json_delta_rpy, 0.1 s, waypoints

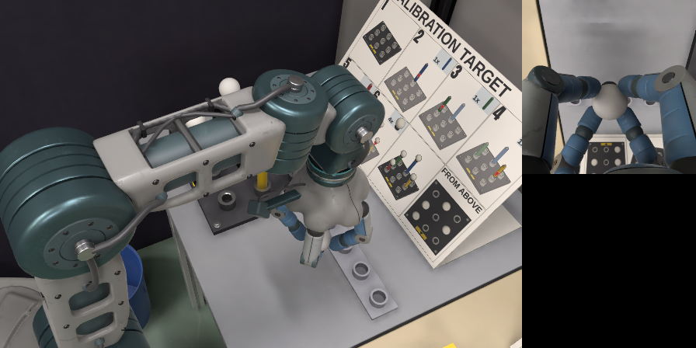R 192 -437 153, 0 0 -100, 95 -31 0, 30, tips 0 -25 156, 26 0 156, 0 24 157, -23 0 157. Base. Camera -207 -368 823, 60 2 -80, 3 -100 -1

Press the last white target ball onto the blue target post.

{"arm": {"position": {"x": 35.8, "y": 7.0, "z": 25.9}, "rotation": {"roll": 0.3, "pitch": 0.0, "yaw": -0.2}, "grip": 0.10, "thumb": {"thumb_x": 0.0, "thumb_y": 26.5, "thumb_z": -15.5}, "index": {"index_x": -41.1, "index_y": 0.0, "index_z": -28.5}, "middle": {"middle_x": 0.0, "middle_y": -41.2, "middle_z": -29.5}, "ring": {"ring_x": 41.0, "ring_y": 0.0, "ring_z": -30.0}}, "base": {"forward": -0.5, "left": 0.0, "turn_left": 0.0}}
